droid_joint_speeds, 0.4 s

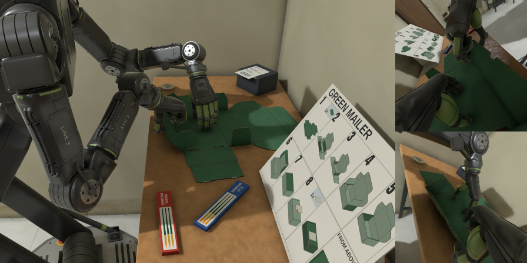R joints 6 16 -45 129 0 -81 23, 347 -7 848, 10 6 -99, 87 47 12, 30, tips 15 16 107, 16 78 108, 6 43 74, -10 40 66, -22 39 60. L joints 31 21 -33 90 63 -82 -54, 451 73 817, 1 0 -100, -5 100 0, 59, tips 15 -10 124, 20 -85 125, 4 -83 125, -12 -85 122, -28 -87 109. Torso joints 443. Base. Camera 188 -946 1422, 21 83 -52, 97 -24 2

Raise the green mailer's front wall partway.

[0.18, -0.04, 0.11, -0.21, 0.18, 0.05, -0.08, 0.73, 0.002, -0.001, 0.001, 0.000, 0.000, 0.000, 0.000, 0.000, 0.000, 0.000, 0.000, 0.000, 0.000, 0.000, 0.000, 0.00, 0.00, 0.00, 0.00, 0.00, 0.00, 0.00, 0.40, 0.000, 0.000, 0.000, 0.000, 0.000, 0.000, 0.000, -0.006, 0.002, 0.000, 0.000, 0.000, 0.000, 0.000, 0.000, 0.000, 0.000, 0.000, 0.000]
